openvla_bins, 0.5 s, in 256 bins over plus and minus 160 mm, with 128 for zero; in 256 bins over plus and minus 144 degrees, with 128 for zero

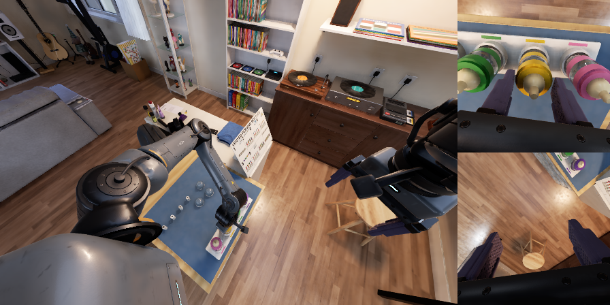R 253 102 308, 0 58 81, -42 -74 53, 94. L -10 362 760, -1 58 81, -63 63 -46, 53. Base. Camera 1734, 0 -58 -81

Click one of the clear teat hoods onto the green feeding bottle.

128 128 128 128 128 128 255 128 119 118 128 128 128 205 128 128 128
